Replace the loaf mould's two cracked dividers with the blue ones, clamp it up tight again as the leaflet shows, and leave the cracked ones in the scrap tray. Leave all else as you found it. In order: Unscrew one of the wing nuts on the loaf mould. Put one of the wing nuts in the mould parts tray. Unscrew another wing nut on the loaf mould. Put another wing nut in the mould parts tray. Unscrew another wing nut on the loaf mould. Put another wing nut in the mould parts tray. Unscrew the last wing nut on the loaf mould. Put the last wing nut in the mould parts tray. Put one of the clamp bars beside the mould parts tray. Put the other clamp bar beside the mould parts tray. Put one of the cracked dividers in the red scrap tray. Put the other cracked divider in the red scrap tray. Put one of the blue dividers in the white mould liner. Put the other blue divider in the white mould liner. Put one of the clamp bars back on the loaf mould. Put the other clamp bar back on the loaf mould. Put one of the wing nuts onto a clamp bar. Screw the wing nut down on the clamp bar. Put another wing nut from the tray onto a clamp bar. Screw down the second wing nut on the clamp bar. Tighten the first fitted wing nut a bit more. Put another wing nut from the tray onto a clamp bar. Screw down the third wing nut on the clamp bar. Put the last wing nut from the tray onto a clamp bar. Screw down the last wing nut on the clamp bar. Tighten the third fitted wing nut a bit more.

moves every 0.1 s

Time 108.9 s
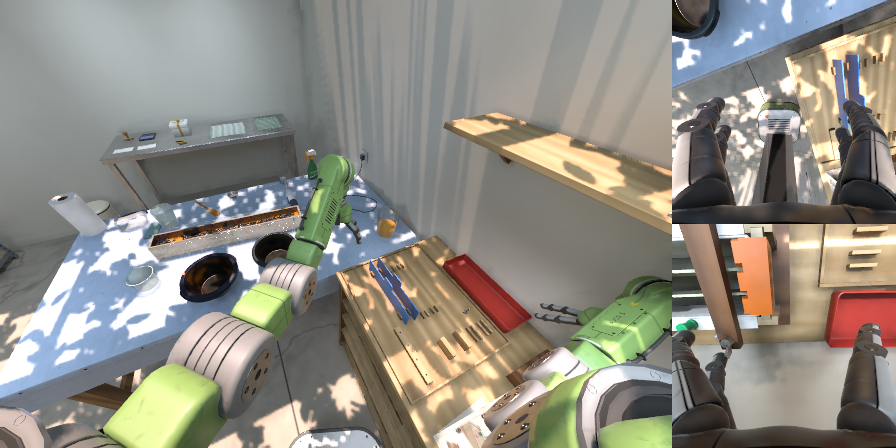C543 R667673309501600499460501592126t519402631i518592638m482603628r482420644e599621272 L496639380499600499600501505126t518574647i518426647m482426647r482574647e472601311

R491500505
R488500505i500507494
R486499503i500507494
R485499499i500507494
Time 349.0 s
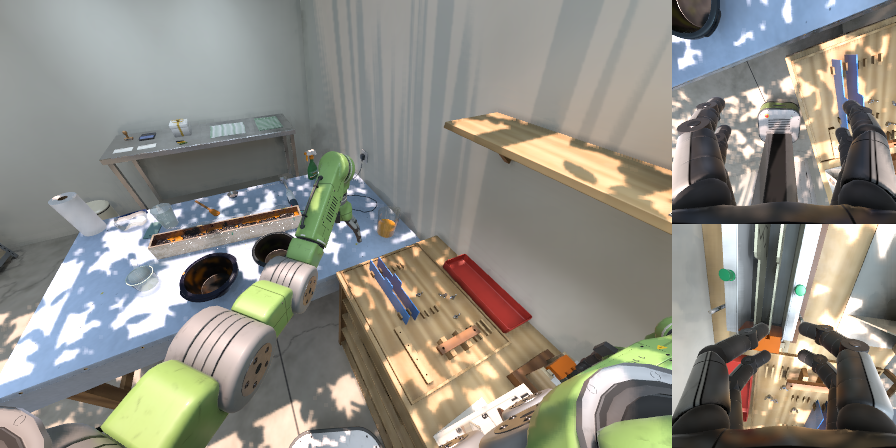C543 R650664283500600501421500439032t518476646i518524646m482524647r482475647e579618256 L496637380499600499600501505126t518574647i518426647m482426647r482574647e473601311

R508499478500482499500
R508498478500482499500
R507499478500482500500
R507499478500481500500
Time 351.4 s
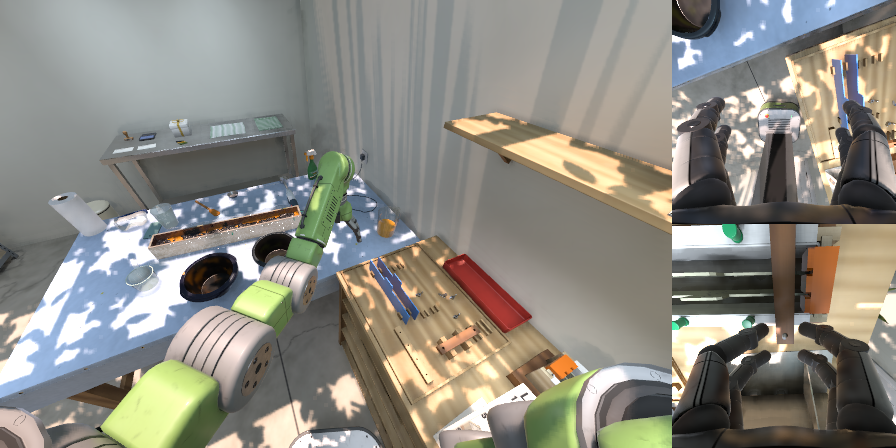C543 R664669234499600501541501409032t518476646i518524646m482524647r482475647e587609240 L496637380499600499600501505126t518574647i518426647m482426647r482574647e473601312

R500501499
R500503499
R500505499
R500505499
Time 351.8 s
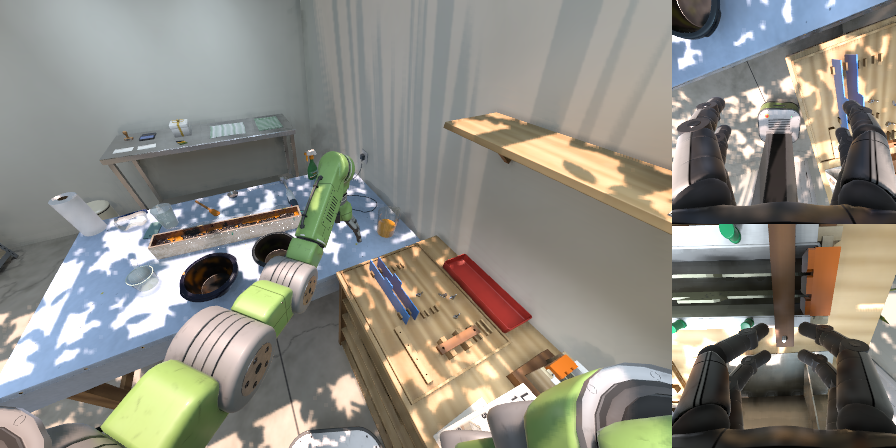C543 R664670234499600501541501409032t518476646i518524646m482524647r482475647e588610240 L496637380499600499600501505126t518574647i518426647m482426647r482574647e473601312

R500505499
R500505499
R499505499
R499504499
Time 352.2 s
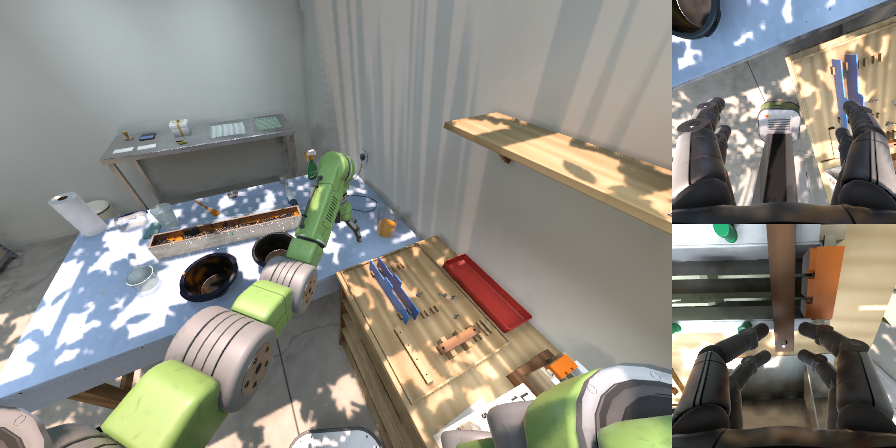C543 R665673234499600501541501409032t518476646i518524646m482524647r482475647e588611240 L496637380499600499600501505126t518574647i518426647m482426647r482574647e472601312

R499504499
R499504499
R499504499
R499504499
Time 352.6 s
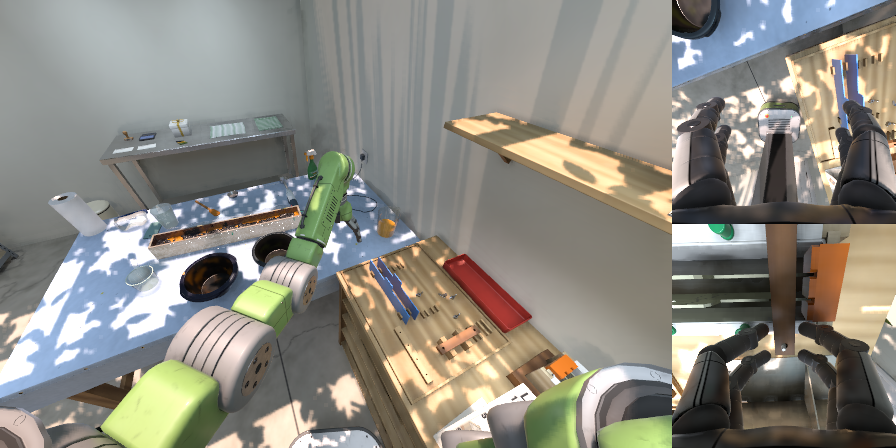C543 R665674234499600501541501409032t518476646i518524646m482524647r482475647e588612240 L496637380499600499600501505126t518574647i518426647m482426647r482574647e473601312

R499504499
R499504499
R499504499
R499504499
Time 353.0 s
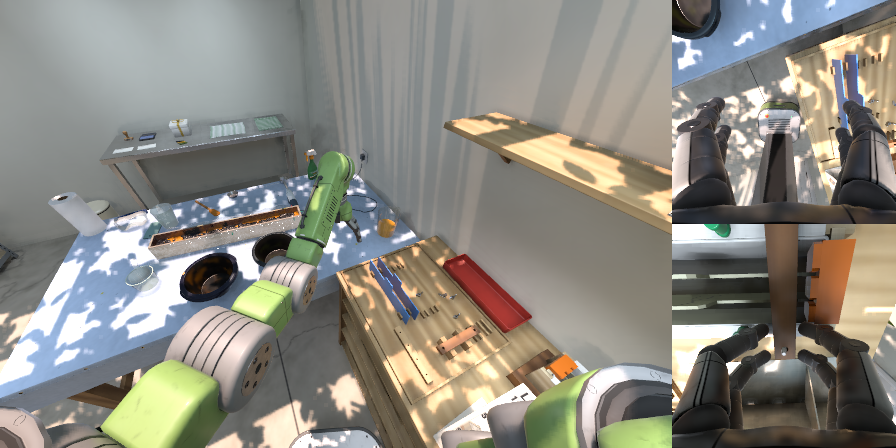C543 R665677234499600501541501409032t518476646i518524646m482524647r482475647e588613240 L496637380499600499600501505126t518574647i518426647m482426647r482574647e473601312

R499503499
hold
hold
Rm500498500r500501500
Rt500504500i500496500m500495500r500505500
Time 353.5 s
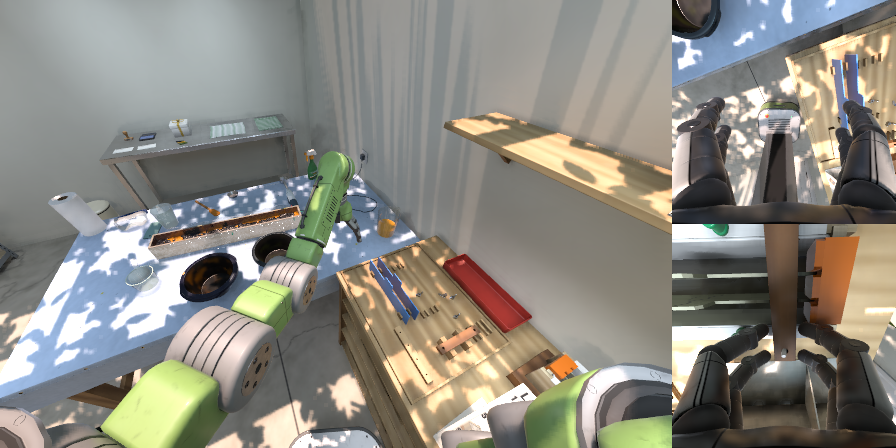C543 R665677234499600501541501409032t518476646i518524646m482524647r482476647e588613240 L496637380499600499600501505126t518574647i518426647m482426647r482574647e473601312

Rm500495500
Rt500504500i500496500m500495500r500505500
Rt500504500i500496500m500494500r500505500
Rt500504500i500496500m500499500r500502500
Rt500501500i500498500m500497499r500503499
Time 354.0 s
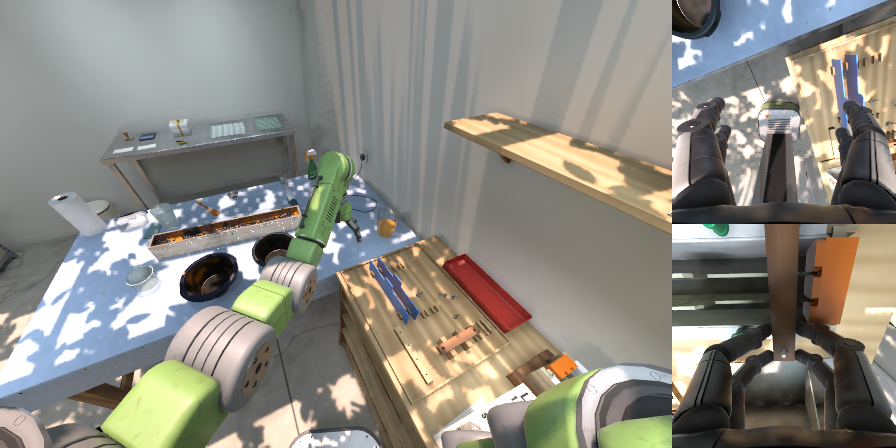C543 R665677234499600501541501409024t518480647i518520647m482519647r482480647e588613240 L496637380499600499600501505126t518574647i518426647m482426647r482574647e473601312

Rt500507497i500488496m500487495r500513495
Rt500514494i500479491m500476490r500523490
Rt500518492i500474488m500472487r500527487
Rr500526488
Rm500474488
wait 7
R499498499
R499496499
R499495499
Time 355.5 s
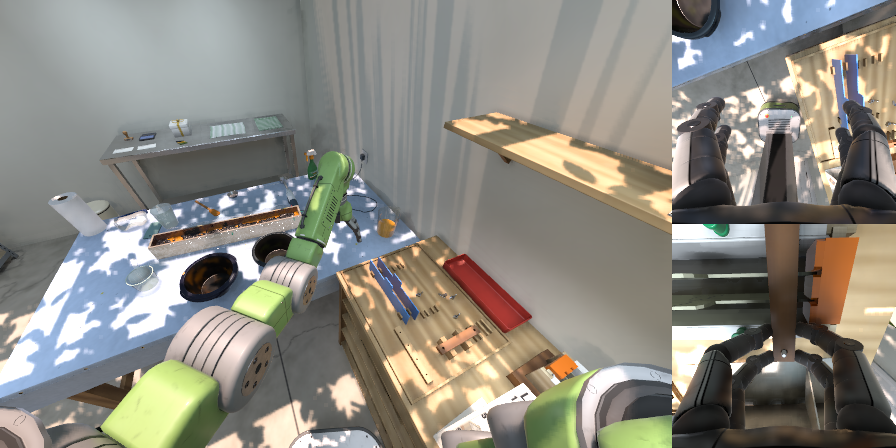C543 R665677234499600501541501409020t518482646i518518646m482518646r482482646e588613240 L496637380499600499600501505126t518574647i518426647m482426647r482574647e472601312

R499495499
R499495498
R499495498
R499494498
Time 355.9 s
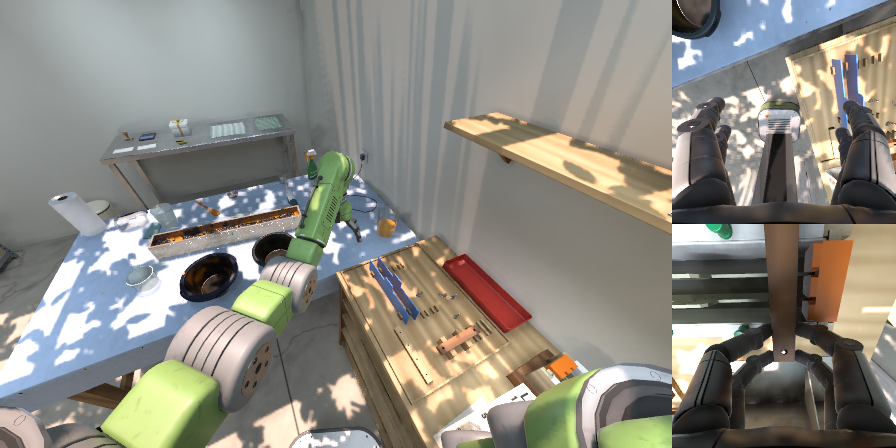C543 R665675234499600501541501409020t518482646i518518646m482518646r482482646e588612240 L496637380499600499600501505126t518574647i518426647m482426647r482574647e473601312

R499493499
R499493499
R499493499
R499493499
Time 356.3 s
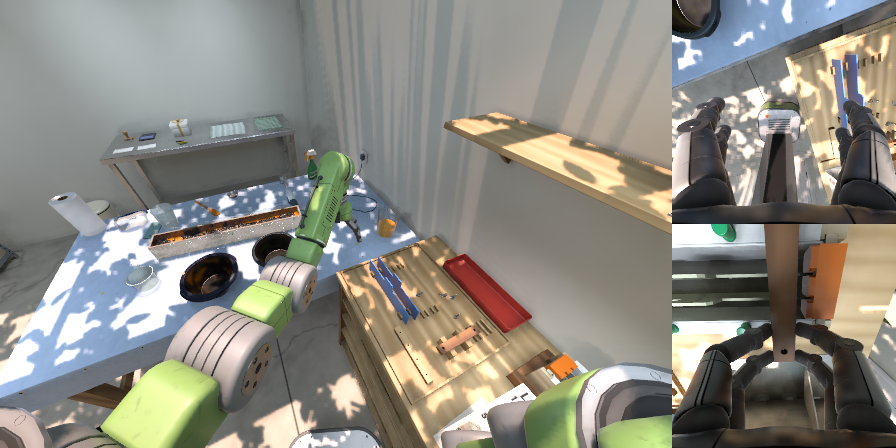C543 R665673234499600501541501409020t518482646i518518646m482518646r482482646e588611240 L496637380499600499600501505126t518574647i518426647m482426647r482574647e472601312

R499493499
R498493499
R499493499
R499493499
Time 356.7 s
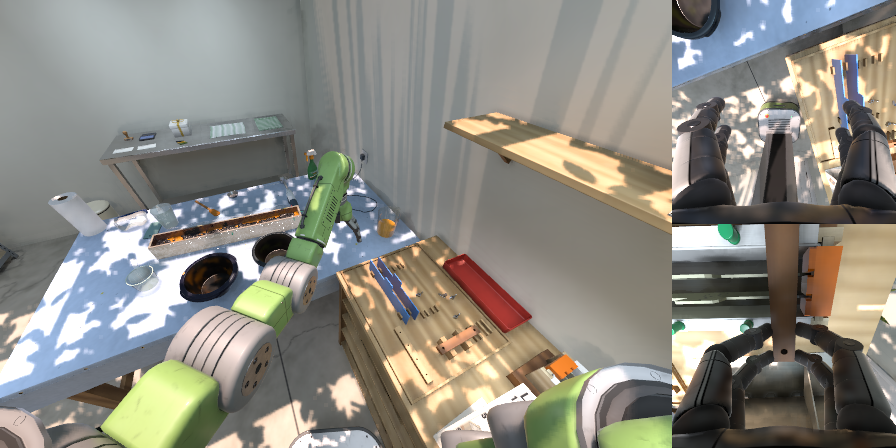C543 R665670234499600501541501409020t518482646i518518646m482518646r482482646e588610240 L496637380499600499600501505126t518574647i518426647m482426647r482574647e472601312

R499493499
R499494499
R499495499
hold
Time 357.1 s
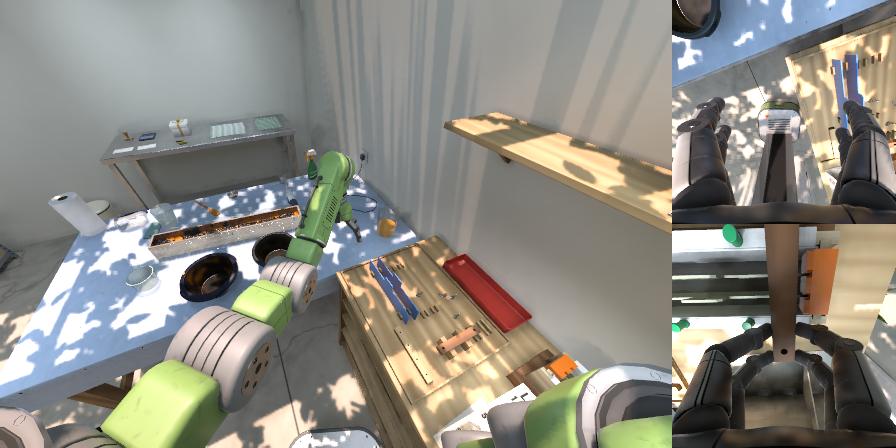C543 R665668234499600501541501409020t518482646i518518646m482518646r482482646e588609240 L496637380499600499600501505126t518574647i518426647m482426647r482574647e473601312

hold
R498499500
R496498508
R493496517
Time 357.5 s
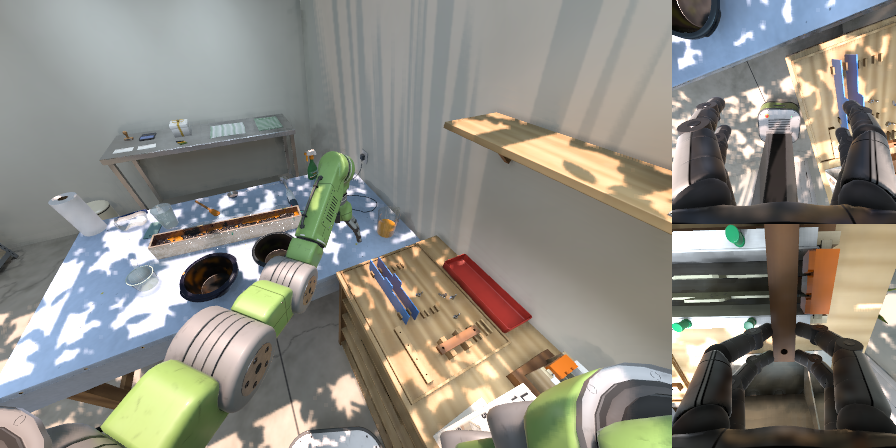C543 R664668236499600501541501409020t518482646i518518646m482518646r482482646e587609240 L496637380499600499600501505126t518574647i518426647m482426647r482574647e472601312

R488495529e489498511
R484494538
R482494542
R481495542
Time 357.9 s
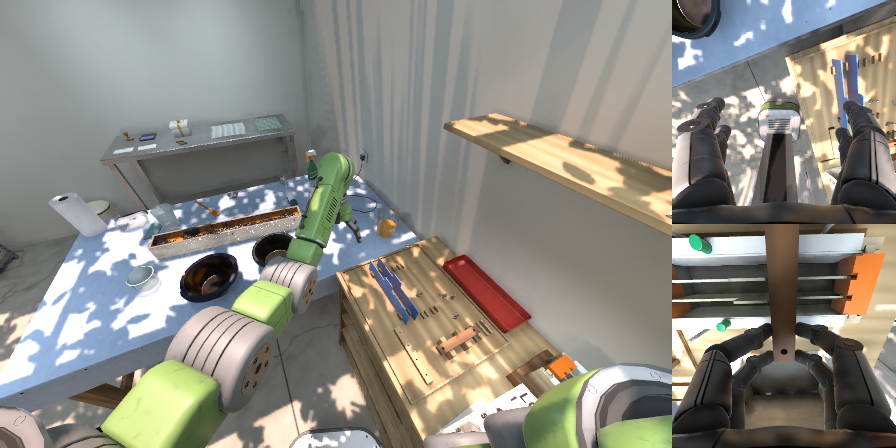C543 R659666250499600500541501409020t518482646i518518646m482518646r482482646e582610246 L496638380499600499600501505126t518574647i518426647m482426647r482574647e472601312

R481496541e488509513
R481497541
R480498541
R479497541e490509512
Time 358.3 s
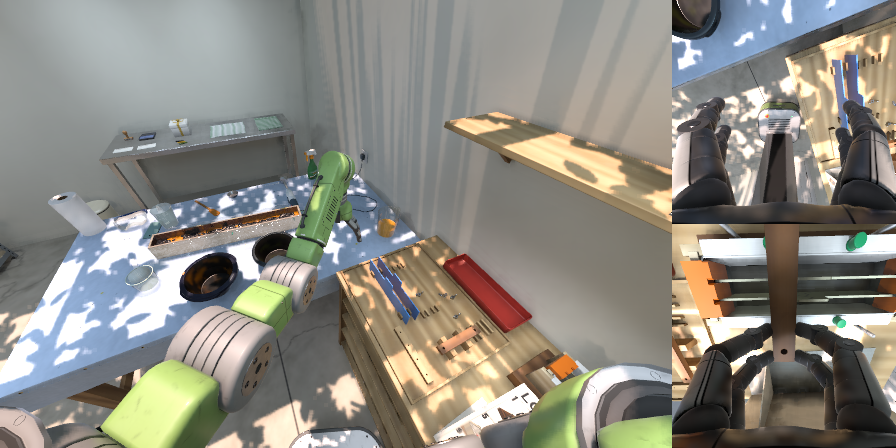C543 R651664268499600500541500409020t518482646i518518646m482518646r482482646e576612250 L496637380499600500600501505126t518574647i518426647m482426647r482574647e473600312

R476498542
R475499542
R474499540
R473501538
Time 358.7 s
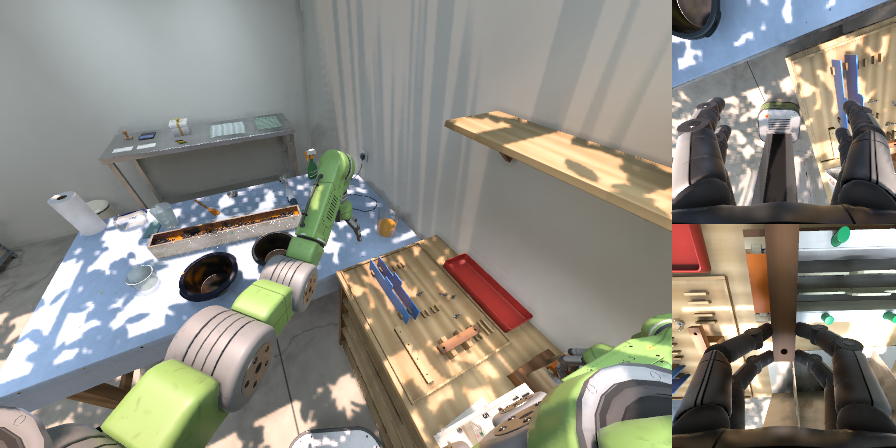C543 R641663286499600500541500409020t518482646i518518646m482518646r482482646e572614255 L496636380499600499600501505126t518574647i518426647m482426647r482574647e473600312

R473500535
R473500532
R470500529
R465501527
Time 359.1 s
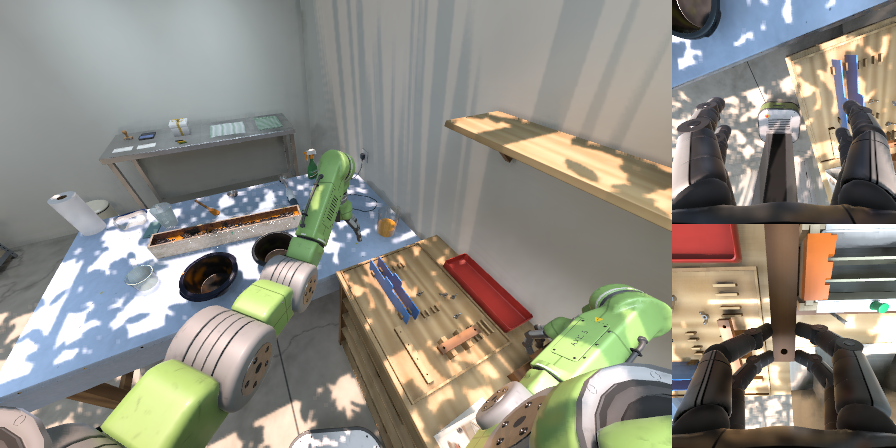C543 R630664300499600500541500409020t518482646i518518646m482518646r482482646e567616258 L496636380499600499600501505126t518574647i518426647m482426647r482574647e473600311

R459502524
R455504521
R454506518
R454508515
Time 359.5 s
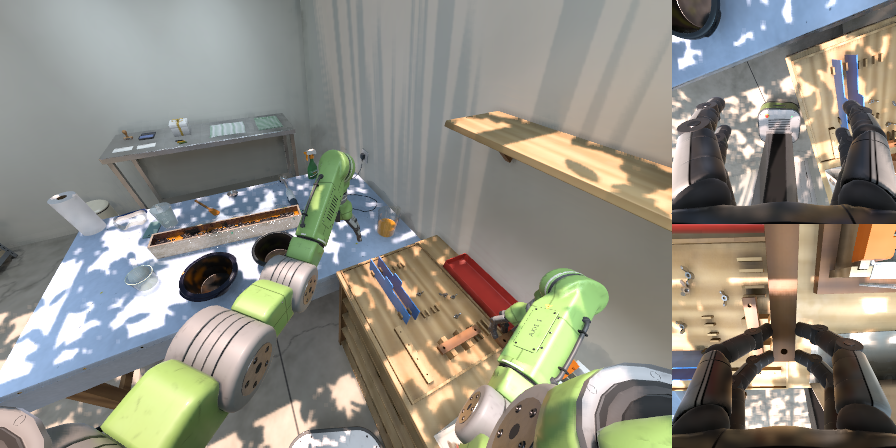C543 R612666310500600500541501409020t518482646i518518646m482518646r482482646e558618256 L497636380499600499600501505126t518574647i518426647m482426647r482574647e473600311

R456510511
R457512507
R455518504
R455524502
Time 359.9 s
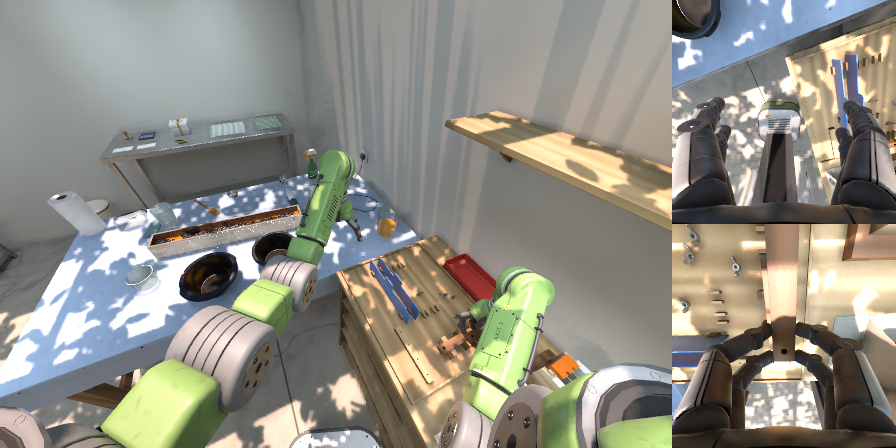C543 R594672314500600501541501409020t518482646i518518646m482518646r482482646e550623251 L497636380499600499600501505126t518574647i518426647m482426647r482574647e473600311

R466530500r500525490
R479533499
R491531499
R497525499
